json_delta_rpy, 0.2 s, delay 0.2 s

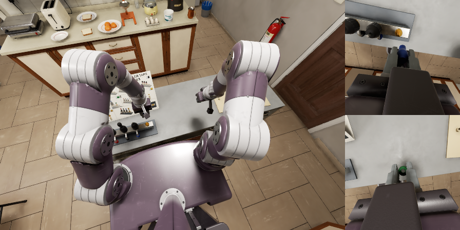R 387 -299 1068, 39 1 -92, 0 -100 0, 19. L 390 42 1043, -1 0 -100, 0 -100 0, 24. Base. Camera 4 -16 1716, 45 -13 -89, -27 -96 0

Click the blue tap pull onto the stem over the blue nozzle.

{"right": {"grip": 0.17}, "left": {"grip": 0.18}, "base": {"forward": -1.0, "left": 30.4, "turn_left": 0.0}}
